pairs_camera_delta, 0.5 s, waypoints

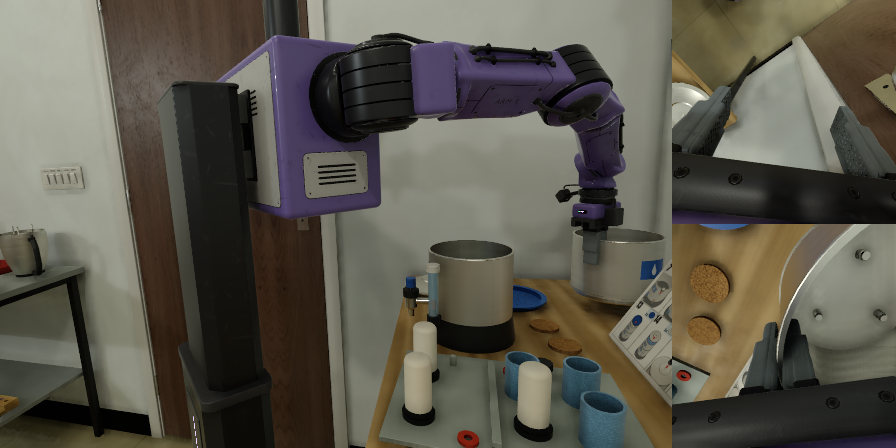R 566 75 842, 5 99 16, 90 -11 43, 7. L -37 -118 1180, 5 98 17, -51 -12 85, 94. Base. Camera 398, -6 -98 -17

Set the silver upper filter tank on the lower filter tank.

R: position x=-90 y=-104 z=+1 rotation rx=+2.5 ry=+35.5 rz=+5.6 grip=-7 | L: position x=-1 y=+0 z=+0 rotation rx=+0.0 ry=+0.0 rz=-0.1 | base forward=+0 left=+0 turn_left=+0.0
